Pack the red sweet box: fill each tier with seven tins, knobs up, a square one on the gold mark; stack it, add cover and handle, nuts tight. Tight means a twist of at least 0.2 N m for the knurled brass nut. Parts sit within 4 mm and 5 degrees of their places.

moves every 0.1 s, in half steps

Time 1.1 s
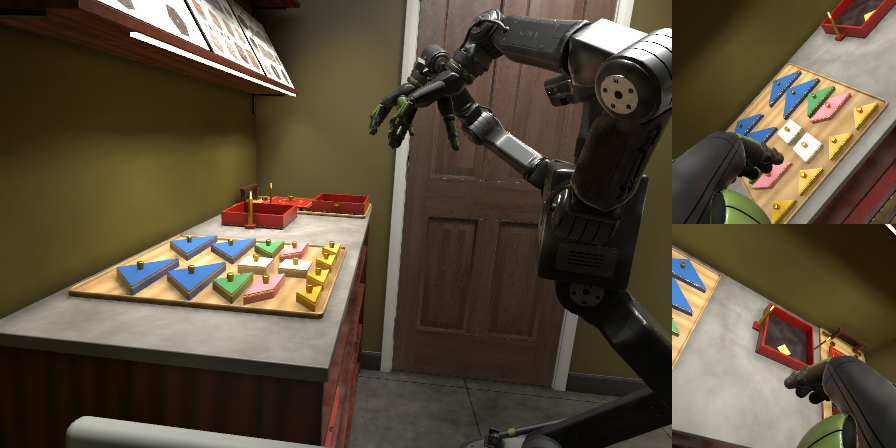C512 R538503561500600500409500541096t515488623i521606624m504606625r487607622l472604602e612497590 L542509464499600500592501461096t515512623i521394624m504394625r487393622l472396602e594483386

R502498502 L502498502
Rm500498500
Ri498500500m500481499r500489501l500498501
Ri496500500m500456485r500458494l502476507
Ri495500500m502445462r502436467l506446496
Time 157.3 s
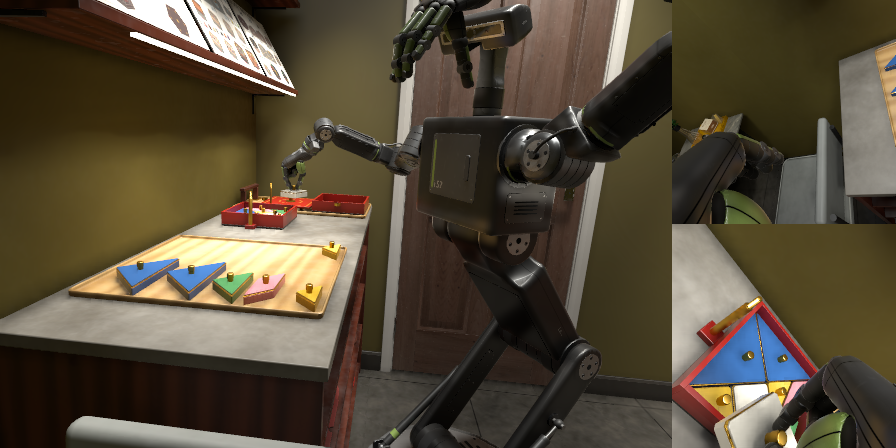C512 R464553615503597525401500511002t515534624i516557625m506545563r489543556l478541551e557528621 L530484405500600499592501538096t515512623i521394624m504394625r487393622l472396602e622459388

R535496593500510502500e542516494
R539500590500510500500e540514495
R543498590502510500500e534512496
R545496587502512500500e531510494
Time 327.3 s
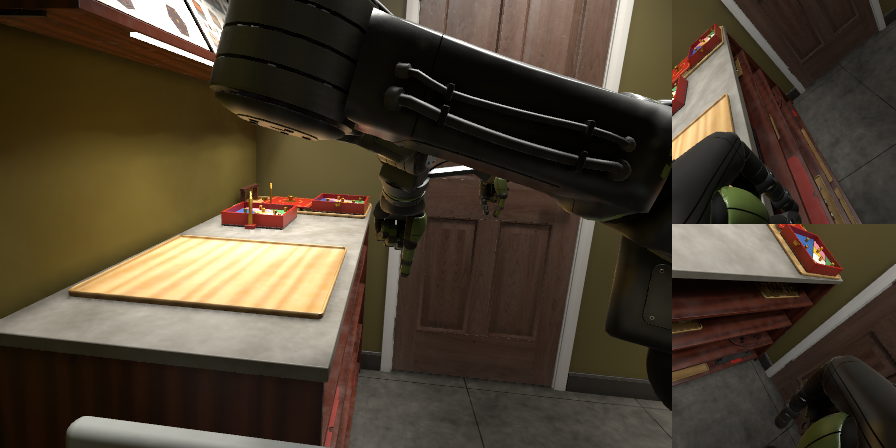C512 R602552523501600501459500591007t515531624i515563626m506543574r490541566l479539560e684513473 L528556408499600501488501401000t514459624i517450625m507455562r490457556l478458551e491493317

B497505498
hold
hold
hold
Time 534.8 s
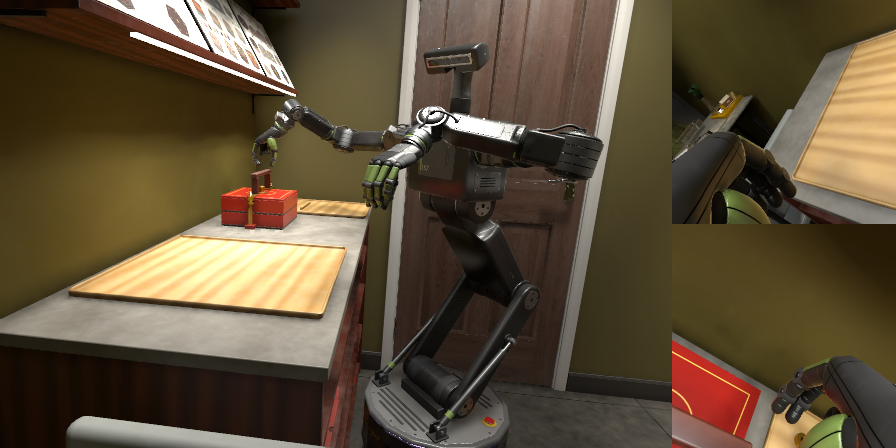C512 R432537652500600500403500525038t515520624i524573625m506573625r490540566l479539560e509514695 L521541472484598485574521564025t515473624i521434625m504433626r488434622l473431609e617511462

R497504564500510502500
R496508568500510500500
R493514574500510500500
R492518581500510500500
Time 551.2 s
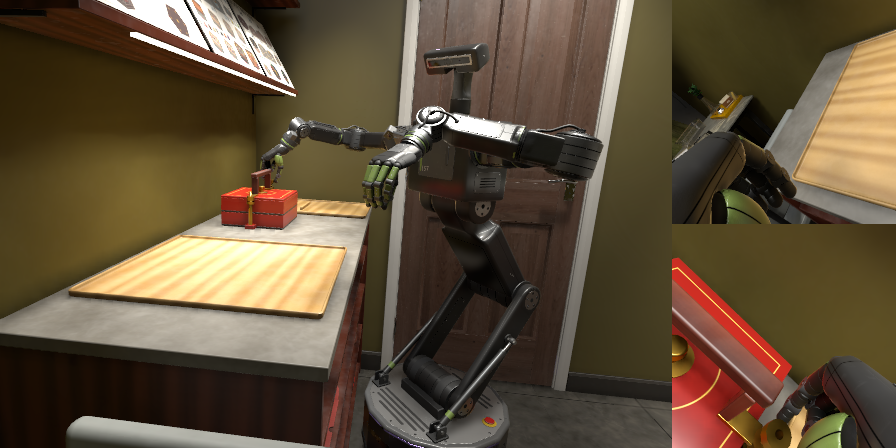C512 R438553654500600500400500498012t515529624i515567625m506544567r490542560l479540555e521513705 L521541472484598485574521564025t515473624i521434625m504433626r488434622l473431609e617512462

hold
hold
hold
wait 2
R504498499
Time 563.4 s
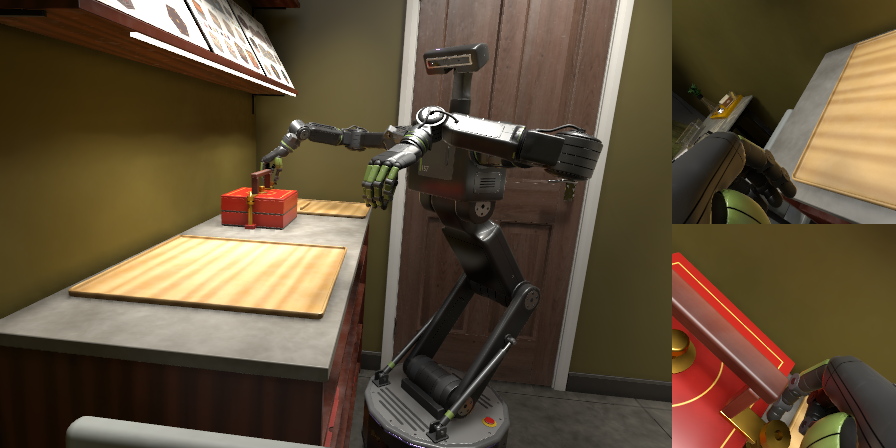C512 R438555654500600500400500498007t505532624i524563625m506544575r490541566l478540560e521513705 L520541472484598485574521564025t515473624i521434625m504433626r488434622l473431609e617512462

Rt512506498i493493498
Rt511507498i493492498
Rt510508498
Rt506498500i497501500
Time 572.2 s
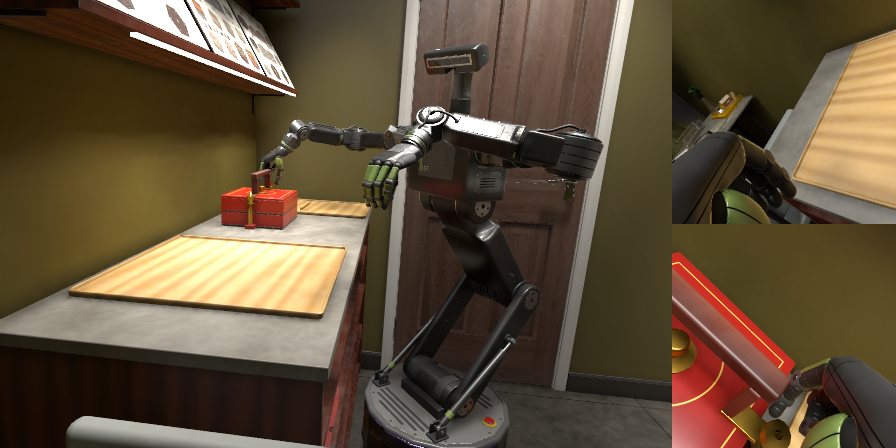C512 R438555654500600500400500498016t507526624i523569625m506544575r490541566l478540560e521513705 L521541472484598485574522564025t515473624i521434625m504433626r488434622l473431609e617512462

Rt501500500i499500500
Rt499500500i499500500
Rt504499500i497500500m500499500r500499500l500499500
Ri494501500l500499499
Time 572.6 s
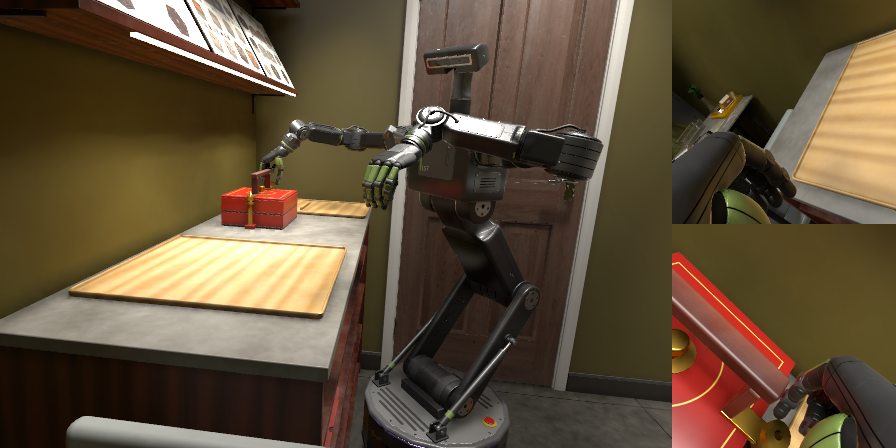C512 R438555654500600500400500498018t511525625i519570625m506544575r490541566l478539560e521513705 L521541472484598485574521564025t515473624i521434625m504433626r488434622l473431609e617512462

Rt506507500i495499500
Rt502506500i497497500
Rt501506500i499496500
Rt500500499i499495500
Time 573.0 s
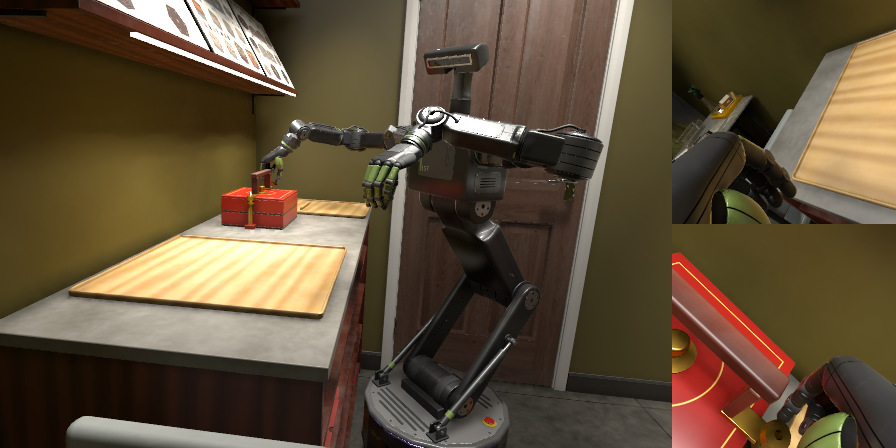C512 R438555654500600500400500498012t515529625i515568625m506543575r490540566l478539559e521513705 L521541472484598485574522564025t515473624i521434625m504433626r488434622l473431609e617512462

Ri500495500
Ri500497500
Rt501506499i501497499m500500499r500500499
Rt501511498i501493498m500500497r500500497l501500497
hold
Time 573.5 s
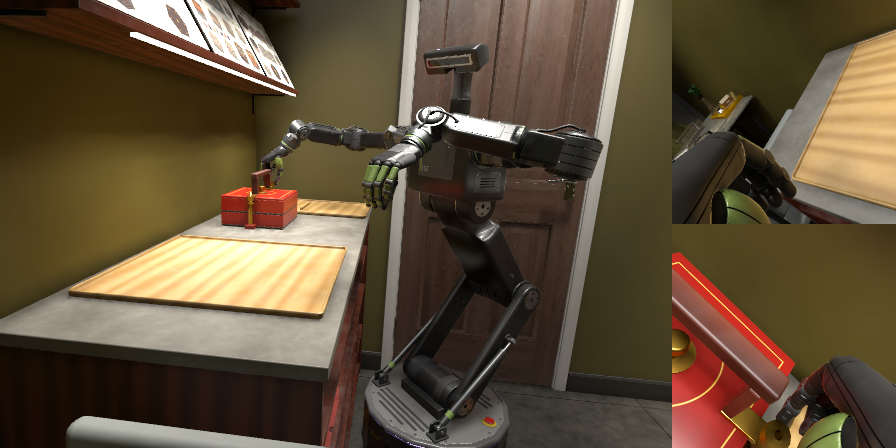C512 R438555654500600500400500498010t515530624i515565625m507544573r490540564l479539558e521513705 L521541472484598485574521564025t515473624i521434625m504433626r488434622l473431609e617512462

Ri501493498m500500497r500500497l501501497
Rm500500497r500500497l501501497
Rt501508498m500500497
Rm500500497r500500497l500500498
Rm500500497r500501497l500500498
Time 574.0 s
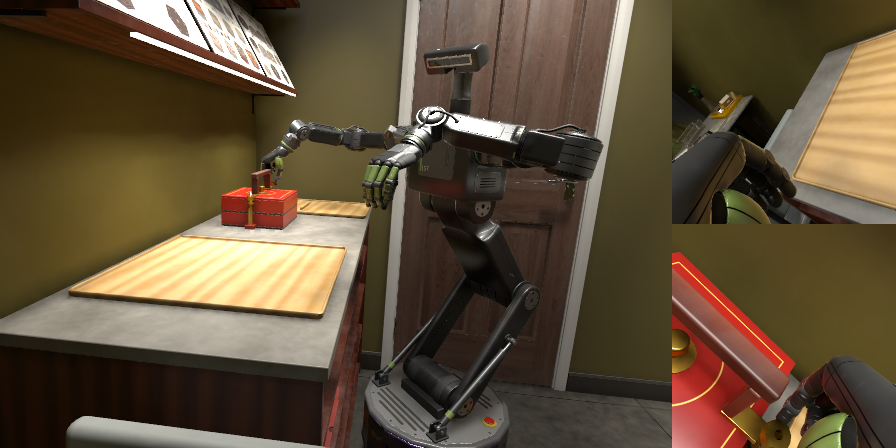C512 R438555654500600500400500498010t515530624i515565625m507544569r490540561l479540554e521513705 L521541472484598485574521564025t515473624i521434625m504433626r488434622l473431609e617512462

hold
Rm500500497r500501497l500501498
hold
Rm500500497r500501498
hold
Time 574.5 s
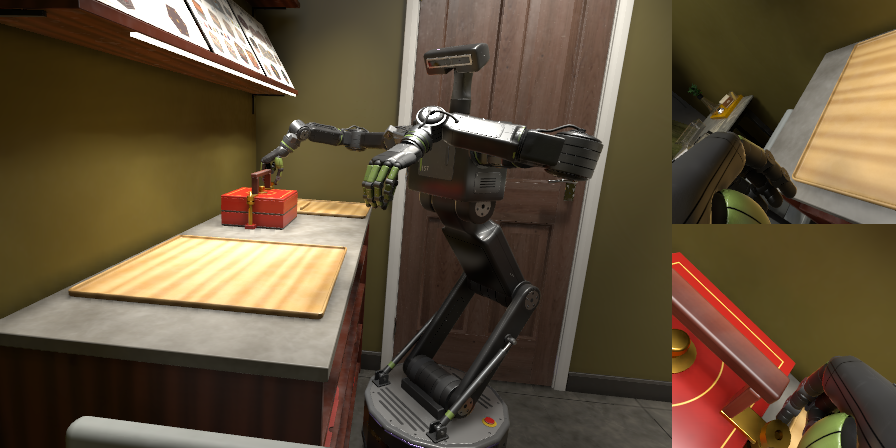C512 R438555654500600500400500498010t515530624i515565625m507544564r490542557l478541552e521513705 L521541472484598485574521564025t515473624i521434625m504433626r488434622l473431609e617512462

Rm500501498r500501499l500501499
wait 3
Rm500500501r500500501l500500501
Rt500498500i500502500m500500502
Rt499495500i500505500m500500503r500499502l500499502
Rt495496500i504504500r500499502
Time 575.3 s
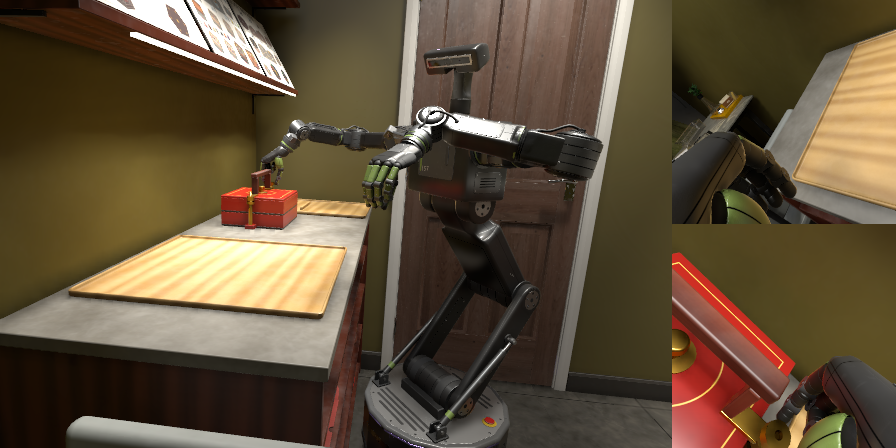C512 R438555654500600500400500498015t514527624i515568625m507545565r490542558l478541552e521513705 L521541472484598485574521564025t515473624i521434625m504433626r488434622l473431609e617512462

Rt489500500i510500500m500500502r500499503l501499502
Rt486505500i514495500m500500502
Rt487508500i512493500r500500502l501500502
Rt495509500i506492500m500500502
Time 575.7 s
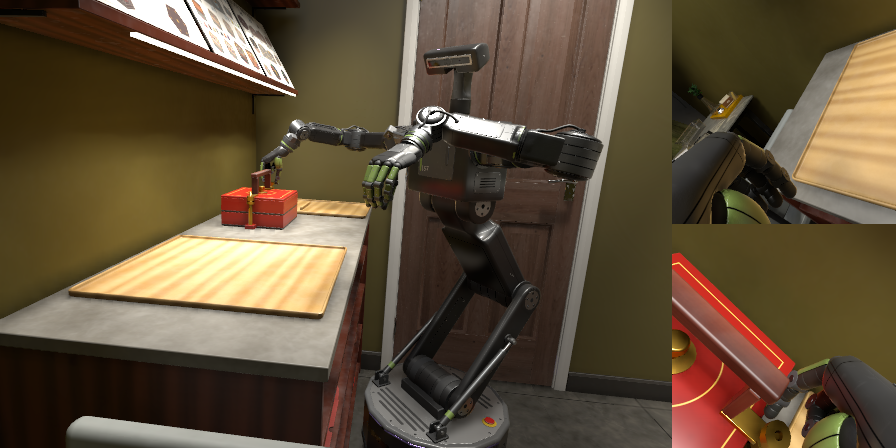C512 R438555654500600500400500498008t499531624i531564625m507545567r490541561l479541554e521513705 L521541472484598485574521564025t515473624i521434625m504433626r488434622l473431609e617512462

Rt503510500i499491499r500500501
Rt508511499i494489498
Rt509506500i494492498r500500501
Ri495494498m500500501l500500501
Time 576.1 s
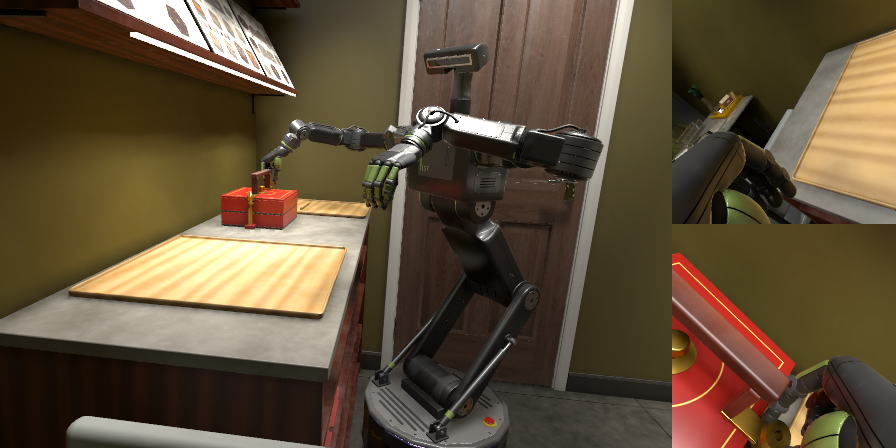C512 R438555654500600500400500498001t501536625i528559626m507545568r490541561l479541555e521513705 L521541472484598485574521564025t515473624i521434625m504433626r488434622l473431609e617512462

Rt509504499i495494497
Rt510505498i495494497
Rt511505498i494494497
Rt511506498i493494497
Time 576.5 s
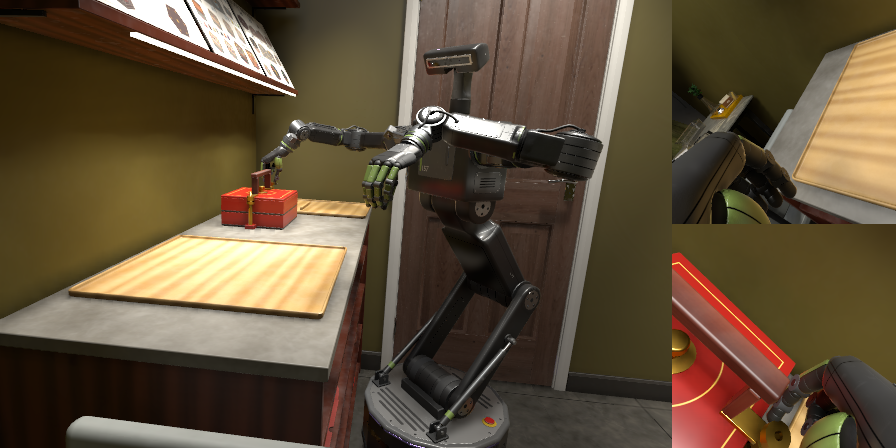C512 R438555654500600500400500498006t506532624i524562625m507545569r490541562l479541556e521513705 L521541472484598485574521564025t515473624i521434625m504433626r488434622l473431609e617512462

Rt511507497i493493497
Rt511509497i494492497
hold
Rt505500500i498501500
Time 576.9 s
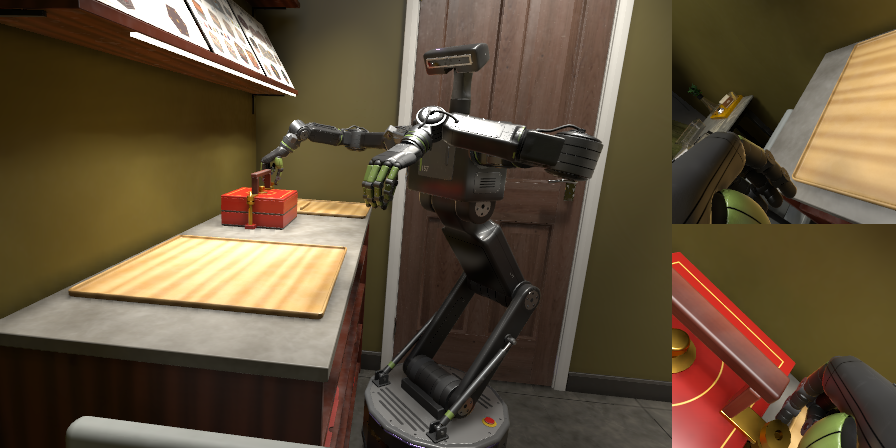C512 R438555654500600500400500498010t514529624i516565625m507545569r490541562l479541556e521513705 L521541472484598485574521564025t515473624i521434625m504433626r488434622l473431609e617512462

Rt503498499i499503500r500500501
Rt502496500i499505500
Rt498497500i501504500
Rt491499500i507501500
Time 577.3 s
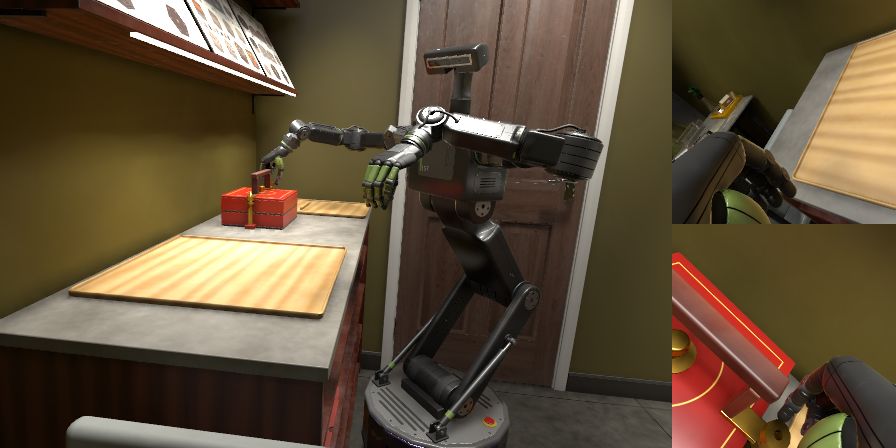C512 R438555654500600500400500498017t515526624i516570625m507545569r490541563l479541556e521513705 L521541472484598485574521564025t515473624i521434625m504433626r488434622l473431609e617512462

Rt485504500i513496500
Rt485507500i515493500
Rt491508500i510492500
Rt499509500i501491499
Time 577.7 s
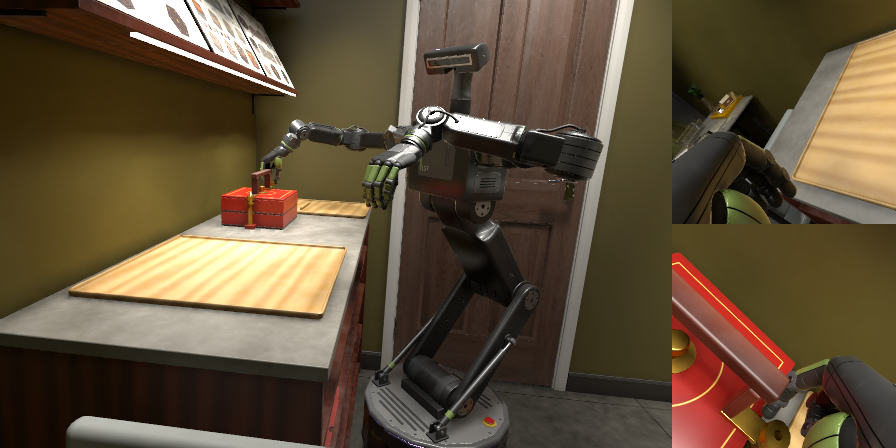C512 R438555654500600500400500498006t499532624i532562625m507545569r490541563l479541556e521513705 L521541472484598485574521564025t515473624i521434625m504433626r488434622l473431609e617512462

Rt506511499i495490498
Rt508510499i493490498
Rt508506499i495493498
Rt509505500i496494498
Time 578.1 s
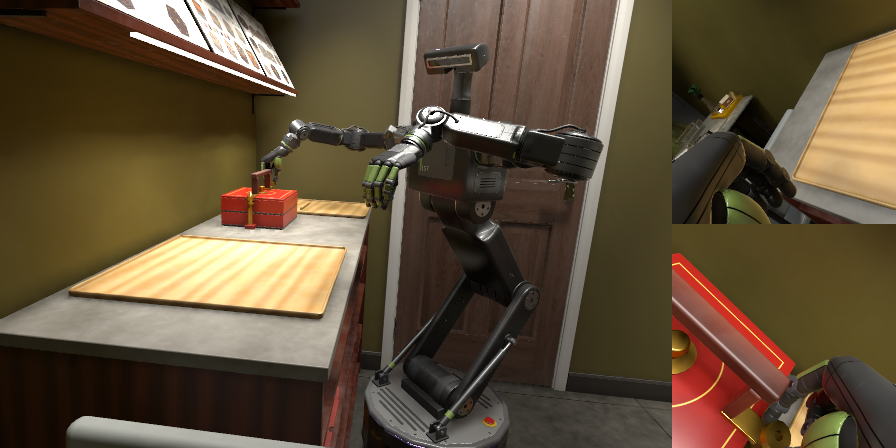C512 R438555654500600500400500498002t501536624i528560626m507545569r490541563l479541556e521513705 L521541472484598485574521564025t515473624i521434625m504433626r488434622l473431609e617512462

Rt509505499i495494497
Rt511505498i494494497
Rt511506498i493494497
Rt512507497i493493497
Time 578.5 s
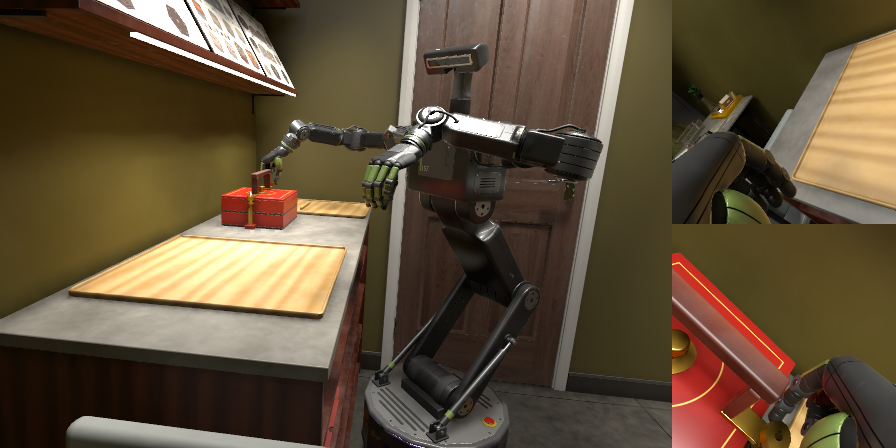C512 R438555654500600500400500498008t506531624i522563625m507545569r490541563l479541556e521513705 L521541472484598485574521564025t515473624i521434625m504433626r488434622l473431609e617512462

Rt512508497i494492497
Rt511510497i496491497
hold
Rt504499500i498502500
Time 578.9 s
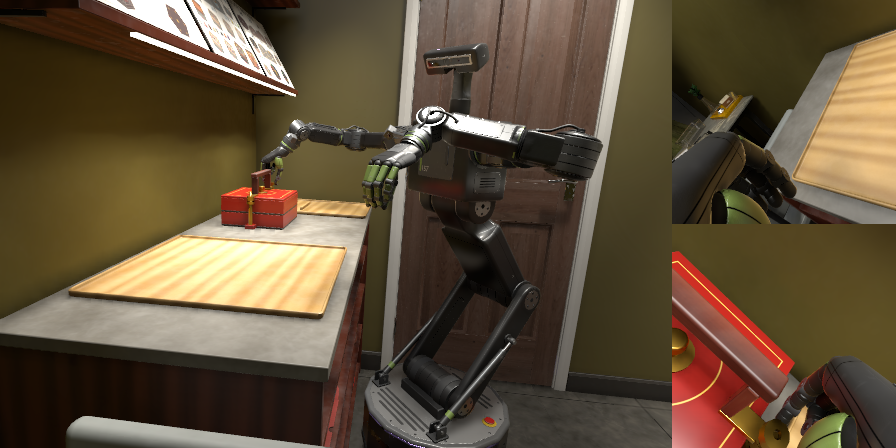C512 R438555655500600500400500498010t514529624i516565625m507545569r490541563l479541556e521513705 L520541473484598485574522564025t515473624i521434625m504433626r488434622l473431609e617512462

Rt503496500i499505500
Rt501496500
Rt495498500i505503500
R502498500t487502500i511498500
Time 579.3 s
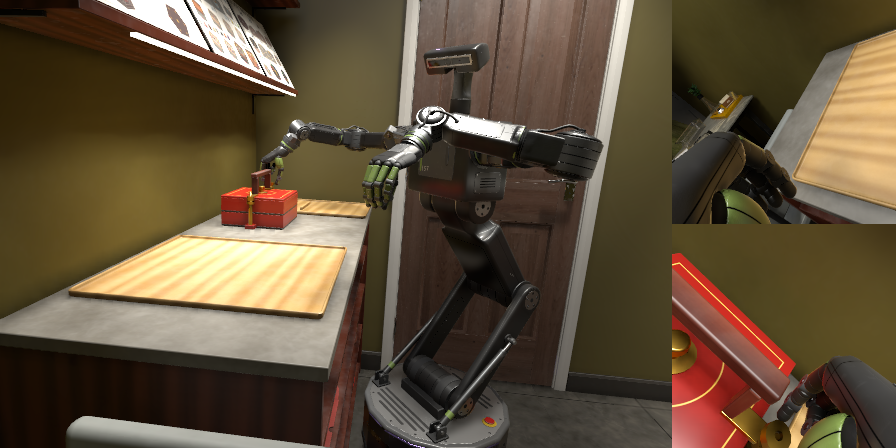C512 R438555654500600500400500498017t513525624i518570625m507545569r490541563l479541556e521513705 L521541472484598485574521564025t515473624i521434625m504433626r488434622l473431609e617512462

Rt484506500i515494500
Rt488509500i512492500
Rt496509499i505492499
Rt504510499i498491498
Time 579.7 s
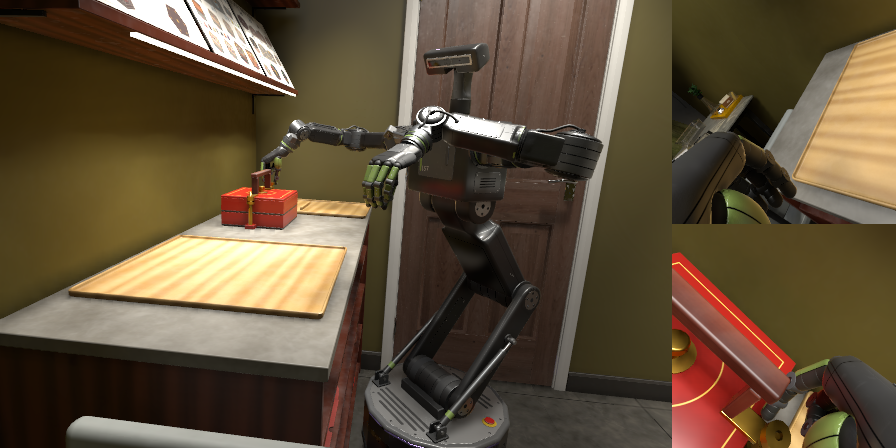C512 R438555654500600500400500498003t499535624i531561625m507545569r490541563l479541556e521513705 L521541472484598485574521564025t515473624i521434625m504433626r488434622l473431609e617512462

Rt508510499i494490498
Rt509506500
Ri495493498
Rt509505499i494493497
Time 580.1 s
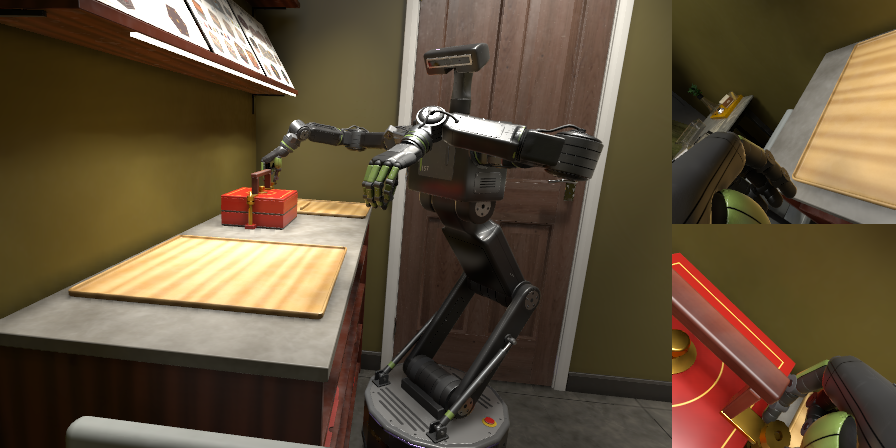C512 R438555654500600500400500498003t502535625i528560626m507545569r490541563l479541556e521513705 L521541472484598485574521564025t515473624i521434625m504433626r488434622l473431609e617512462

Rt510505498i494494497
Rt511506498i493494497
Rt511507498i493493497
Rt511508497i493492497
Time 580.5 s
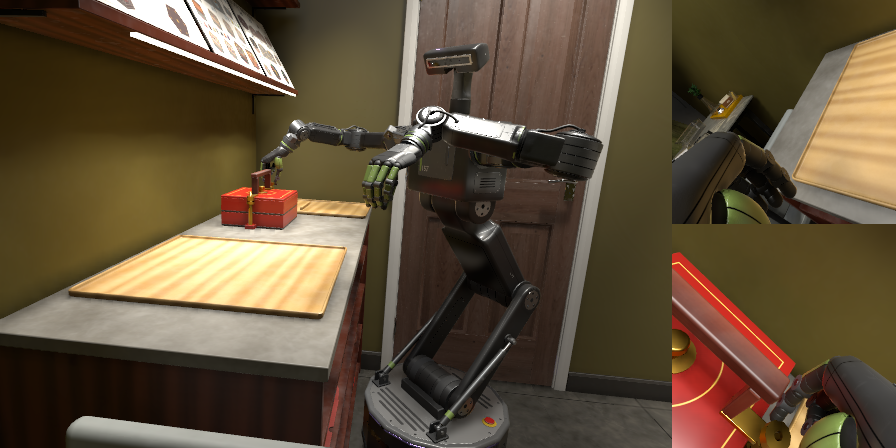C512 R438555654500600500400500498009t509531625i521564625m507545569r490541563l479541556e521513705 L521541472484598485574521564025t515473624i521434625m504433626r488434622l473431609e617512462

Rt510509497i495491497
Rt508510497
Rt504500500i498501500
Rt502497500i499504500
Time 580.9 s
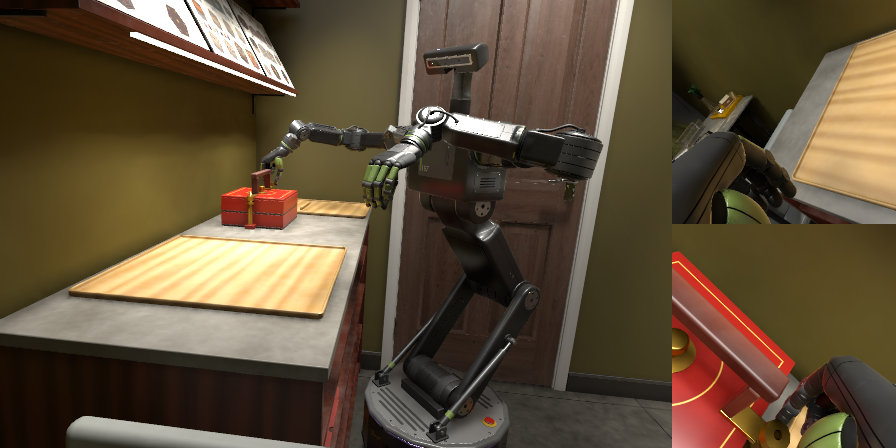C512 R438555654500600500400500498010t515529625i516565625m507545569r490541563l479541556e521513705 L521541473484598485574522564025t515473624i521434625m504433626r488434622l473431609e617512462

Rt501496500i499505500
Rt497497500i502503500
Rt490500500i509500500
Rt485504500i514496500
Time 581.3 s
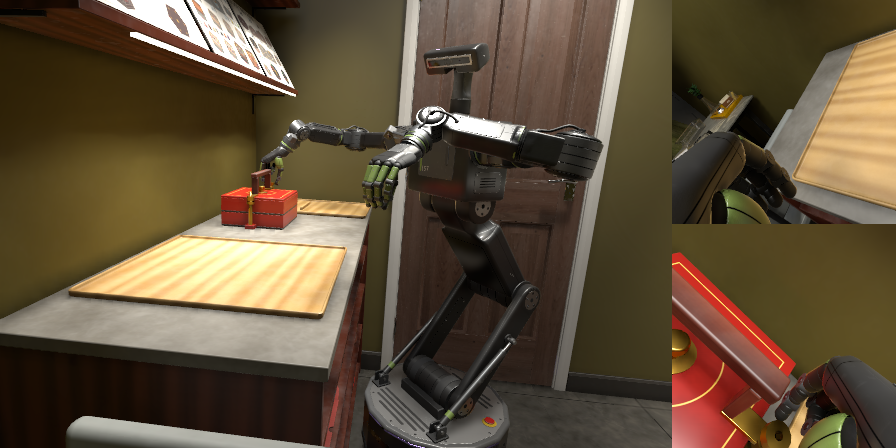C512 R438555654500600500400500498016t510526625i521569625m507545569r490541563l479541556e521513705 L521541472484598485574521564025t515473624i521434625m504433626r488434622l473431609e617512462

Rt485508500i514493500
Rt492508500i507492500
Rt501510499i500491499
Rt507511499i494490498
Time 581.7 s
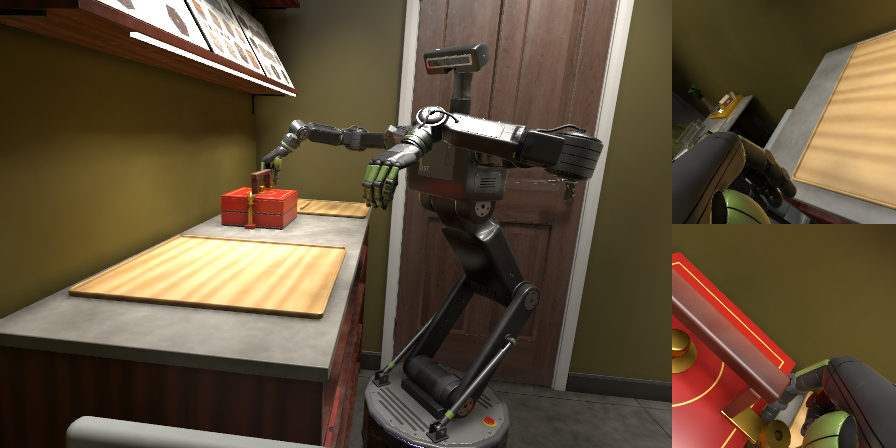C512 R438555654500600500400500498001t500536625i530559625m507545569r490541563l479541556e521513705 L521541472484598485574521564025t515473624i521434625m504433626r488434622l473431609e617512462

Rt508510498i494490497
Rt508505499i495493498
Rt509504499i496494498
Rt510504499i495495497
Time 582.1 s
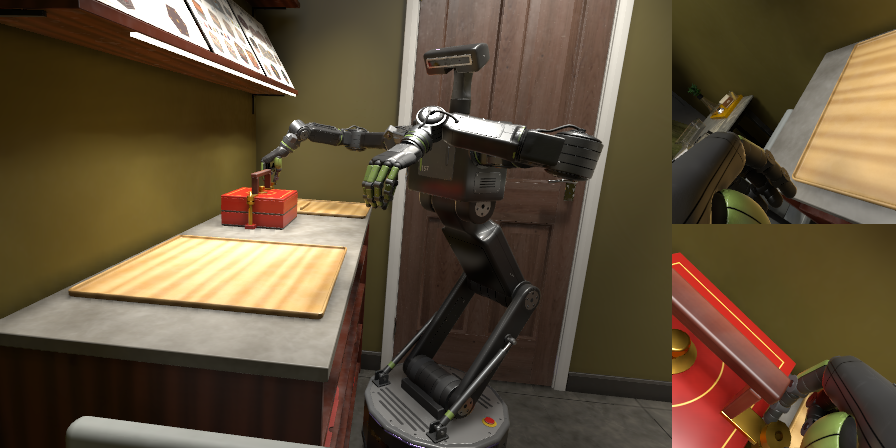C512 R438555654500600500400500498003t503535624i527560625m507545569r490541563l479541556e521513705 L521541472484598485574521564025t515473624i521434625m504433626r488434622l473431609e617512462

Rt510505498i494495497
Rt511506498i493494497
Rt511507498i493493498
Rt511508498i494492498
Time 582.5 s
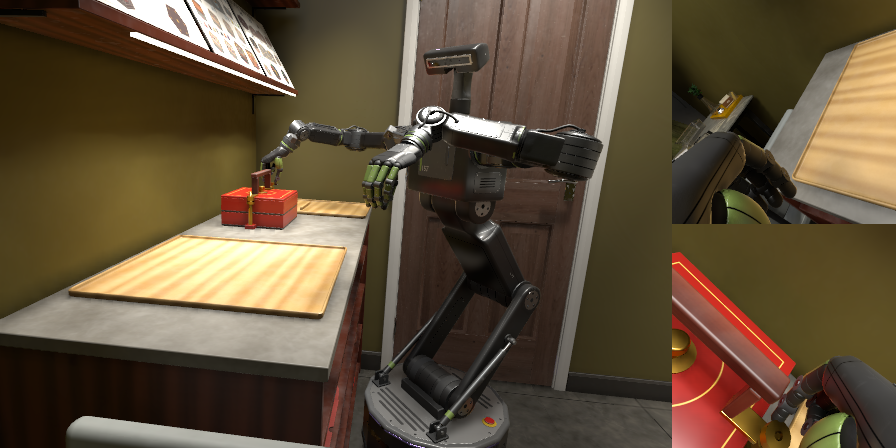C512 R438555654500600500400500498009t510530625i519564625m507545569r490541563l479541556e521513705 L521541472484598485574521564025t515473624i521434625m504433626r488434622l473431609e617512462

Rt510510497
hold
Rt503498500i498502500
Rt502496500i498505500
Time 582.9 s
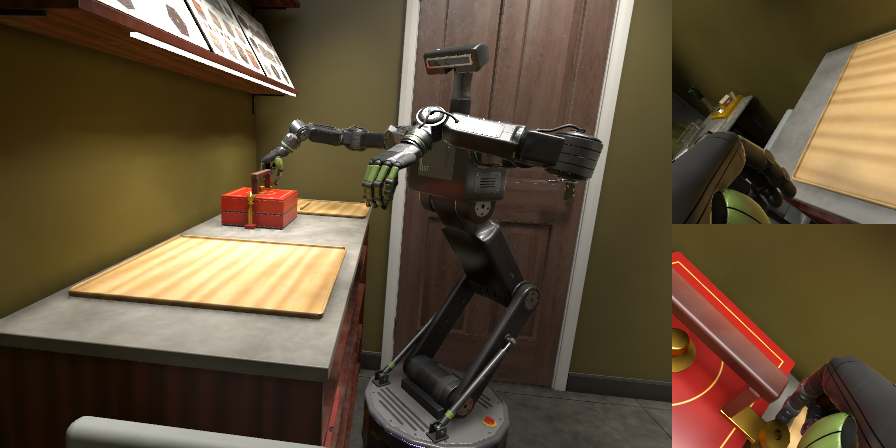C512 R438555654500600500400500498012t515528625i515566626m507545569r490541563l479541556e521513705 L521541472484598485574522564025t515473624i521434625m504433626r488434622l473431609e617512462

Rt500496500i500505500
Rt493498499i506503499
Rt487502500i513498500
Rt484507500i515493500
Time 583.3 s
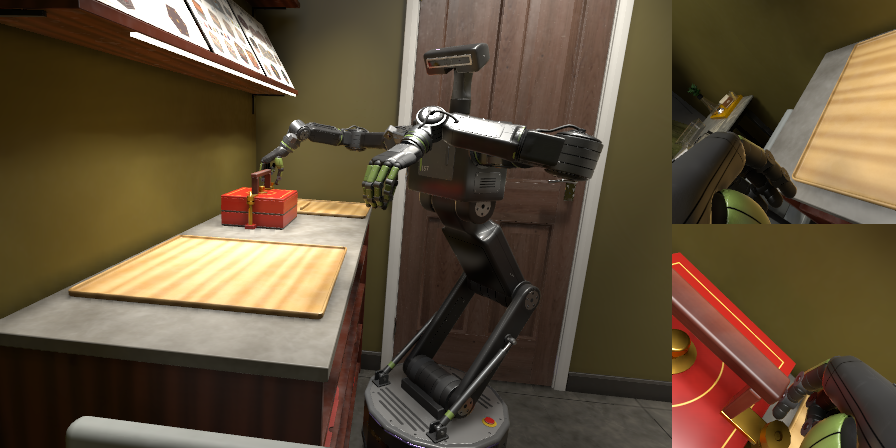C512 R438555654500600500400500498015t507526624i524568625m507545569r490541563l479541556e521513705 L521541472484598485574521564025t515473624i521434625m504433626r488434622l473431609e617512462

Rt489509500i511492500
Rt497510499i503491499
Rt505510499i496490498
Rt508510499i493490498
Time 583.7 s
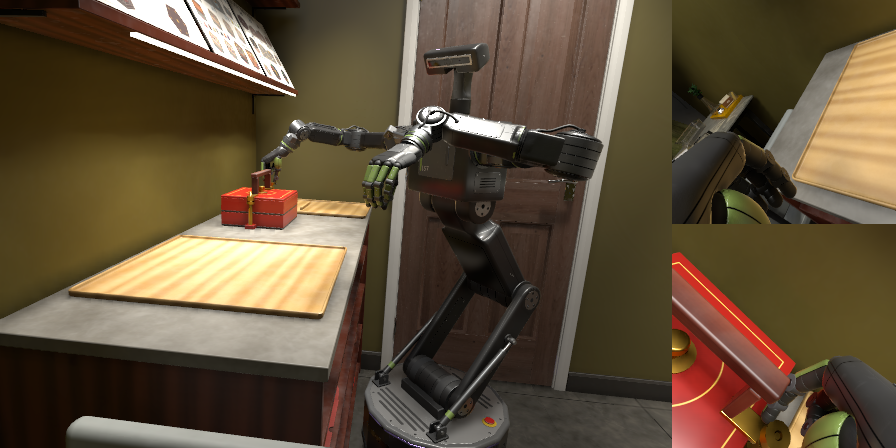C512 R438555654500600500400500498001t501536624i530559625m507545569r490541563l479541556e521513705 L521541472484598485574521564025t515473624i521434625m504433626r488434622l473431609e617512462

Rt509506500i495493498
Rt509505500i496494498
Rt509505499i495494497
Rt510505498i494494497
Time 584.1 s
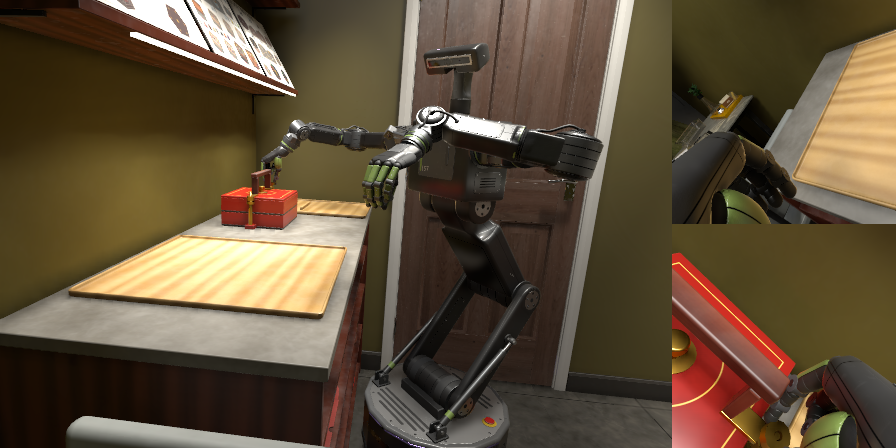C512 R438555654500600500400500498004t503534624i526561625m507545569r490541563l479541556e521513705 L521541472484598485574521564025t515473624i521434625m504433626r488434622l473431609e617512462

Rt511505498i493494497
Rt512506498i493493497
Rt512508497i493493497
Rt511510497
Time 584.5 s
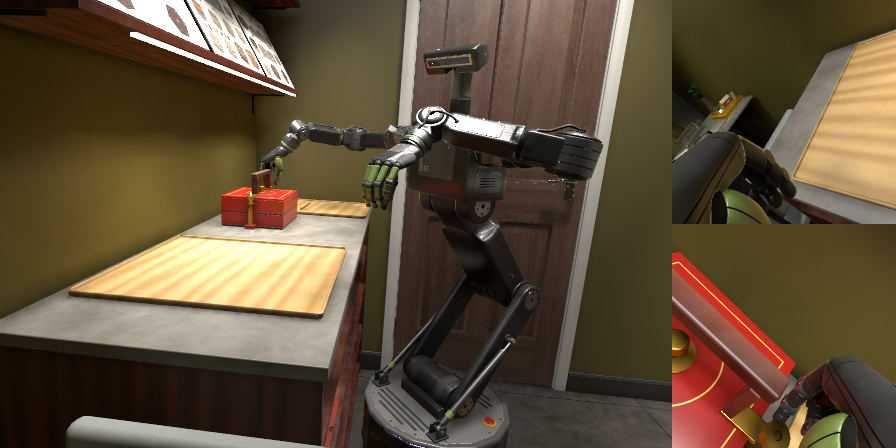C512 R438555654500600500400500498010t509530624i519564625m507545569r490541563l479541556e521513705 L521541472484598485574521564025t515473624i521434625m504433626r488434622l473431609e617512462

Rt509511497
Rt504499500i498501500
Rt503496500i499504500
Rt502496500i499505500
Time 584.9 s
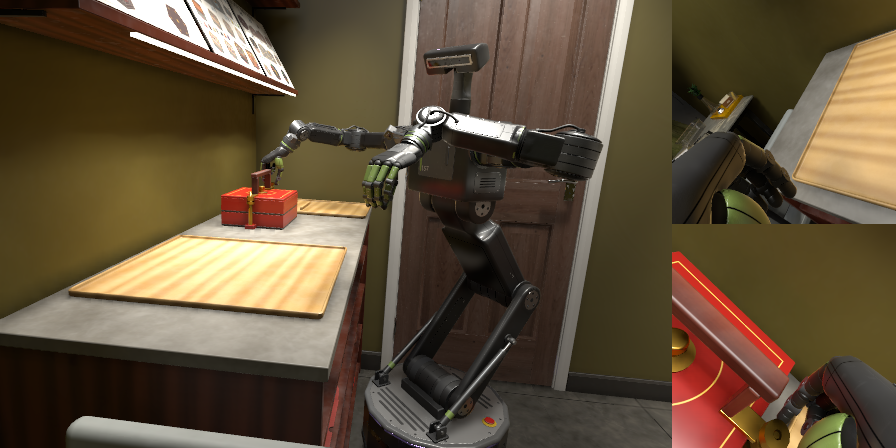C512 R438555654500600500400500498013t514528624i515567625m507545569r490541563l479541556e521513705 L521541473484598485574522564025t515473624i521434625m504433626r488434622l473431609e617512462

Rt497498500i504503500
Rt489501500i510499500
Rt484505500i515494500
Rt486508500i513492500
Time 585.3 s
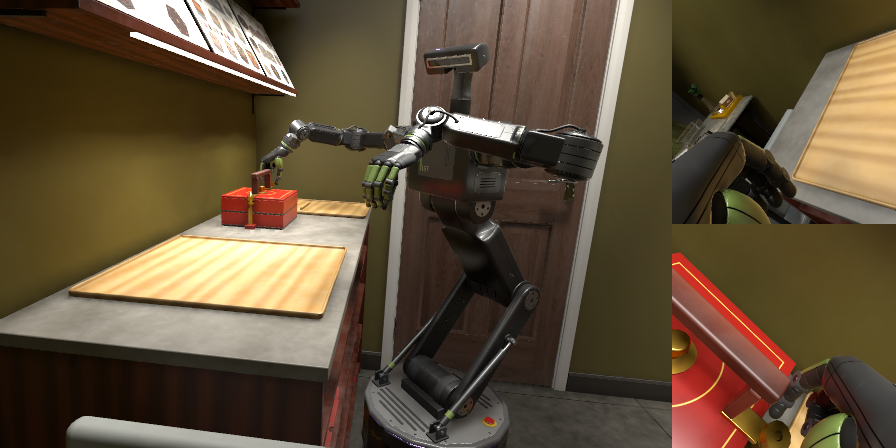C512 R438555654500600500400500498013t503528625i527566625m507545569r490541563l479541556e521513705 L521541472484598485574521564025t515473624i521434625m504433626r488434622l473431609e617512462

Rt494509500i506492500
Rt502510499i498491499
Rt508511499i494490498
Rt509507500
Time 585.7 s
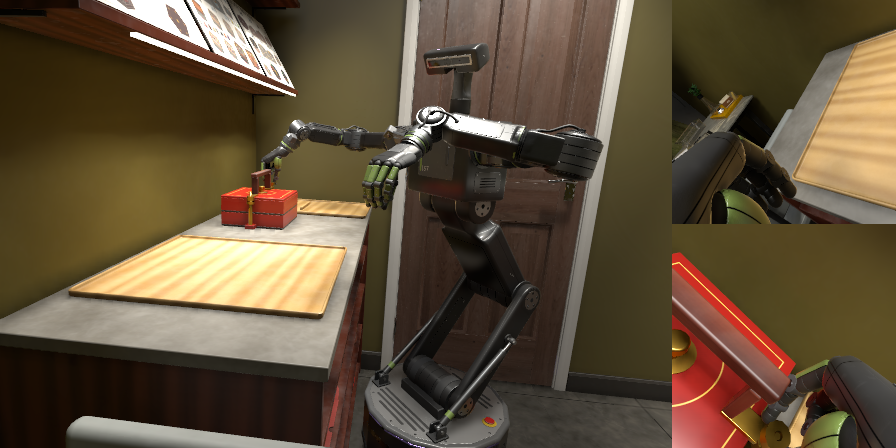C512 R438555654500600500400500498001t500536624i529560626m507545569r490541563l479541556e521513705 L521541472484598485574521564025t515473624i521434625m504433626r488434622l473431609e617512462

Rt509505500i495493498
Rt510505499i495493497
Rt510505498i494493497
Rt510506498i493493497
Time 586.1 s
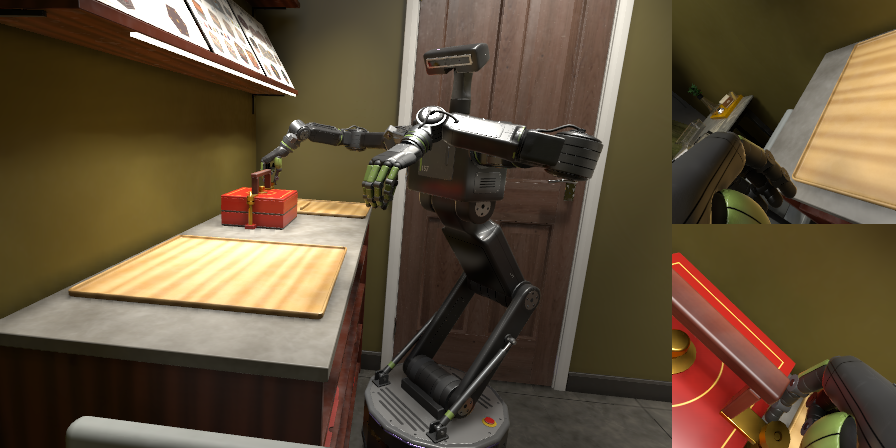C512 R438555654500600500400500498005t505533624i526562626m507545569r490541563l479541556e521513705 L521541472484598485574521564025t515473624i521434625m504433626r488434622l473431609e617512462

R504498499t511506498i493493497
Rt510508498i493493497
Rt510509497i494492497
Rt509509497
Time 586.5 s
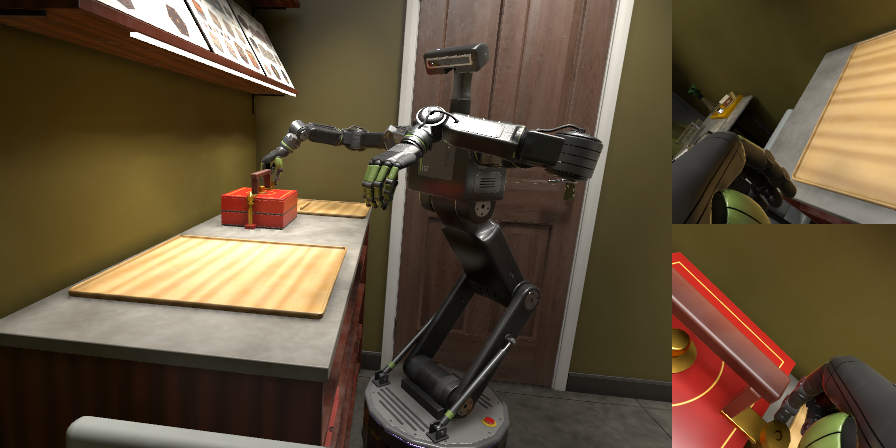C512 R438555654500600500400500498009t513530625i516565625m507545569r490541563l479541556e521513705 L521541472484598485574521564025t515473624i521434625m504433626r488434622l473431609e617512462

Rt504499500i497500500
Rt502497500i499503500
Rt501495500i499505500
Rt499496499i502503499
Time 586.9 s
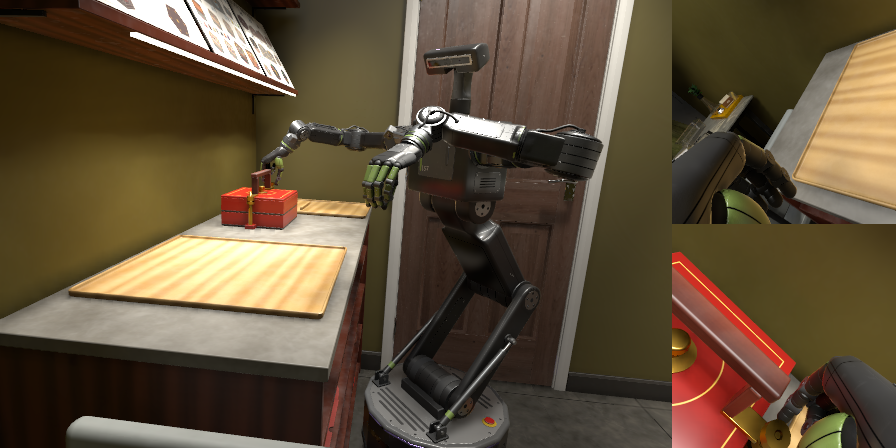C512 R438555654500600500400500498015t516527625i514569625m507545569r490541563l479541556e521513705 L521541472484598485574522564025t515473624i521434625m504433626r488434622l473431609e617512462

Rt492499500i508501500
Rt485504500i513496500
Rt484507500i515493500
Rt490508500i509492500
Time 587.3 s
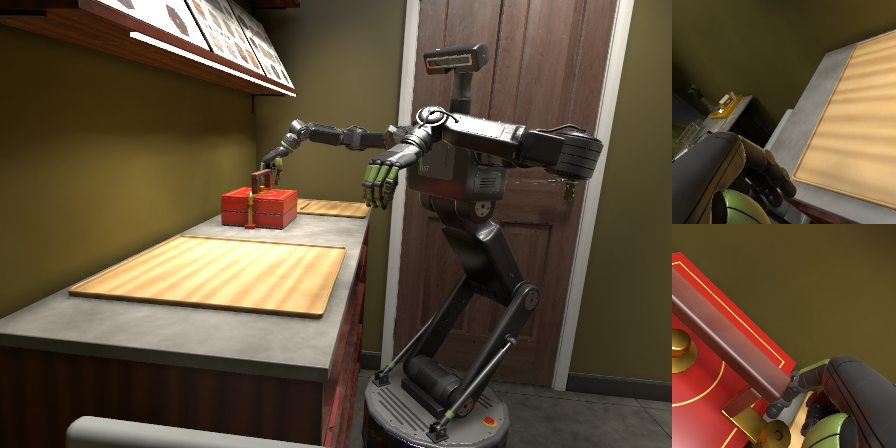C512 R438555654500600500400500498010t500530625i530565625m507545569r490541563l479541556e521513705 L521541472484598485574521564025t515473624i521434625m504433626r488434622l473431609e617512462

Rt499509499i501492499
Rt506511499i495490498
Rt509511499i494490498
Rt508505500i495493498
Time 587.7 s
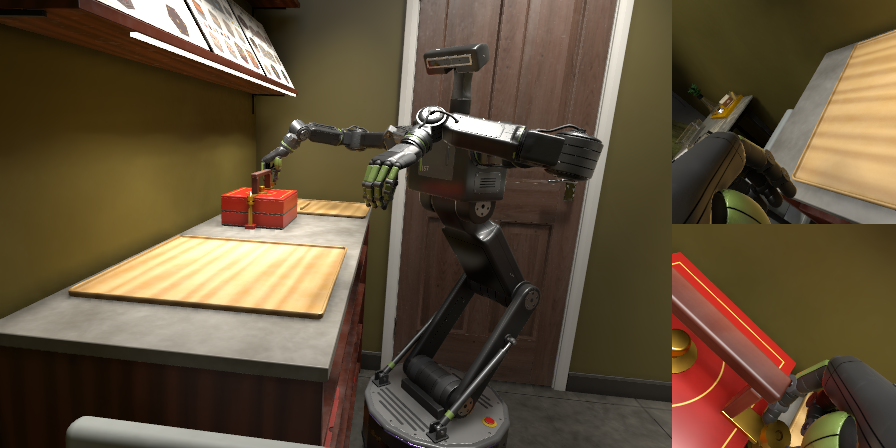C512 R438555654500600500400500498000t501537624i528559625m507545569r490541563l479541556e521513705 L521541472484598485574521564025t515473624i521434625m504433626r488434622l473431609e617512462

Rt509504500
Rt510504499i495494497
Rt510505498i494494497
Rt511505498i493494497
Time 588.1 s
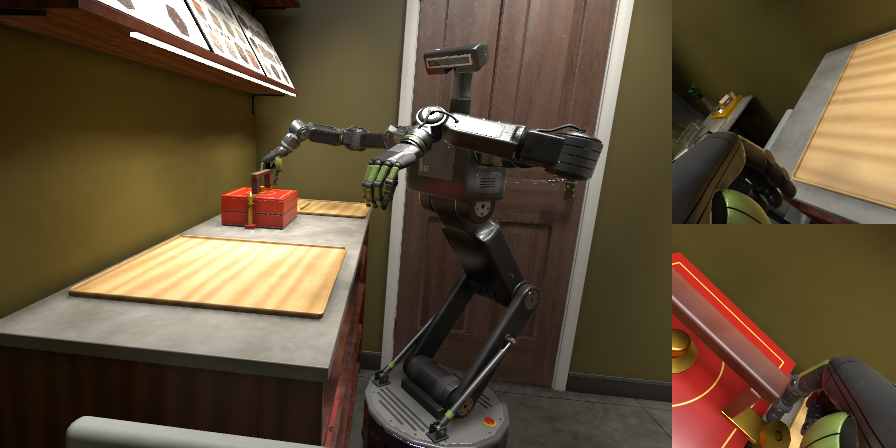C512 R438555654500600500400500498005t505533624i524562625m507545569r490541563l479541556e521513705 L521541472484598485574521564025t515473624i521434625m504433626r488434622l473431609e617512462

Rt511506497i493493497
Rt511508497i494492497
Rt510509497i496491497
hold
